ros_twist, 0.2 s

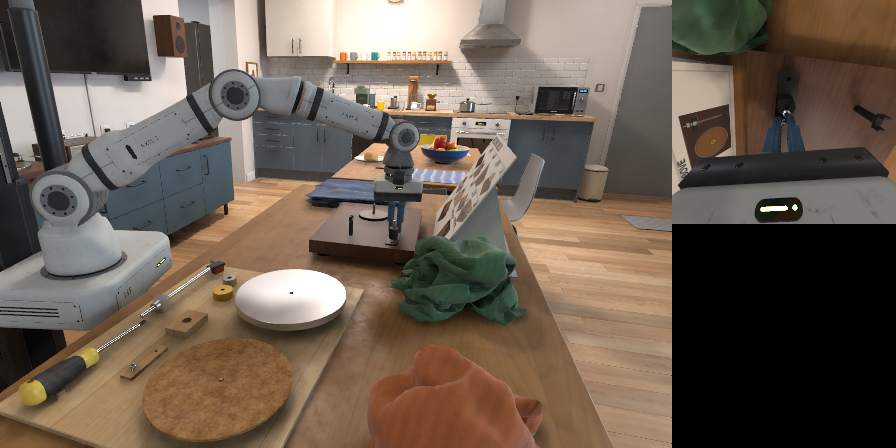R 753 158 66, 0 0 -100, -100 0 0, 8. Base. Camera 649 -790 401, -4 94 -33, 100 5 2

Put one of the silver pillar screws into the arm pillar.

twist: {linear: {x: -0.003, y: -0.003, z: -0.005}, angular: {x: 0.00, y: 0.00, z: 0.00}}
gripper: {position: 0.000}
cmd_vel: {linear: {x: 0.000, y: 0.000}, angular: {z: 0.00}}
